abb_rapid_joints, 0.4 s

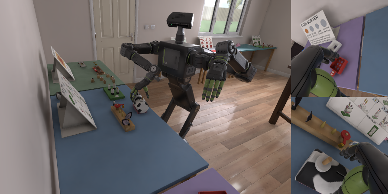R joints 94 4 -107 106 -121 94 -54, 423 38 95, -1 0 -100, 93 -35 -1, 96, tips 15 -12 123, 21 104 125, 4 106 126, -13 107 122, -27 103 103. L joints 72 87 -41 101 72 -85 30, 443 520 331, 8 3 -100, -94 -34 -9, 96, tips 15 12 123, 21 -106 124, 4 -106 125, -13 -107 122, -28 -104 102. Torso joints 453. Base. Camera 1120 835 650, -61 -65 -46, -75 66 6
T_ROB_R: MoveAbsJ [93.6,3.7,-106.5,106.0,-121.4,94.5,-53.9], vmax, fine, tool0;
T_ROB_R: g_MoveTo 96.0;
T_ROB_R: Set_thumb [15.1,-12.3,123.0];
T_ROB_R: Set_index [20.6,104.2,124.7];
T_ROB_R: Set_middle [4.2,106.5,125.8];
T_ROB_R: Set_ring [-12.9,107.4,122.0];
T_ROB_R: Set_little [-27.4,102.9,103.0];
T_ROB_L: MoveAbsJ [72.0,86.6,-40.6,100.7,72.3,-85.0,29.8], vmax, fine, tool0;
T_ROB_L: g_MoveTo 96.0;
T_ROB_L: Set_thumb [15.0,12.0,123.1];
T_ROB_L: Set_index [21.1,-105.6,124.2];
T_ROB_L: Set_middle [4.0,-106.2,125.3];
T_ROB_L: Set_ring [-12.6,-106.9,121.5];
T_ROB_L: Set_little [-28.1,-104.4,102.2];
Set_torso [453.0];
Set_base [0.0,0.0,0.0];

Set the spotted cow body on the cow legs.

T_ROB_R: MoveAbsJ [89.8,2.5,-110.3,103.8,-125.5,92.0,-52.0], vmax, fine, tool0;
T_ROB_R: Set_thumb [15.4,-12.1,122.8];
T_ROB_R: Set_index [20.9,105.3,124.1];
T_ROB_R: Set_middle [4.1,106.7,125.7];
T_ROB_R: Set_ring [-13.0,107.3,122.1];
T_ROB_R: Set_little [-27.6,104.2,102.2];
Set_base [0.0,-0.1,0.0];
